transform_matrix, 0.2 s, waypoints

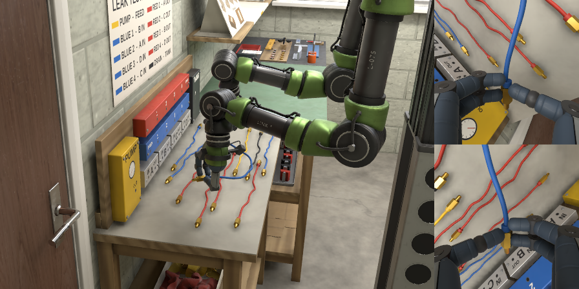R 475 -161 1008, 25 27 -93, 55 76 36, 5, tips 0 -11 125, 12 10 130, -12 11 130. L 457 84 990, 33 -39 -86, -46 73 -51, 4, tips 0 11 126, 12 -10 131, -12 -11 130. Base. Camera 187 1257 1614, 18 -90 -40, -98 -21 2
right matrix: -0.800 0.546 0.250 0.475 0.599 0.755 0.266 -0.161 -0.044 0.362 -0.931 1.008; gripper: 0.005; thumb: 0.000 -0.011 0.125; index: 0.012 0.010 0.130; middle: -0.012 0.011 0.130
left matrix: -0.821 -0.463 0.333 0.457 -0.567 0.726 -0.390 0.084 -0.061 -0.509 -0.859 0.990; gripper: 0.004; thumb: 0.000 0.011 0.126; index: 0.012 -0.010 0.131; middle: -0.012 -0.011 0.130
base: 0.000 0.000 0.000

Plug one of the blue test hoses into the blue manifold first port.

right matrix: -0.892 0.412 0.186 0.518 0.450 0.847 0.284 -0.168 -0.041 0.337 -0.941 1.010; gripper: 0.000; thumb: 0.000 -0.002 0.121; index: 0.012 0.002 0.125; middle: -0.012 0.002 0.125
left matrix: -0.934 -0.251 0.255 0.491 -0.353 0.767 -0.536 0.023 -0.061 -0.590 -0.805 0.988; gripper: 0.000; thumb: 0.000 0.002 0.121; index: 0.012 -0.001 0.125; middle: -0.012 -0.002 0.125
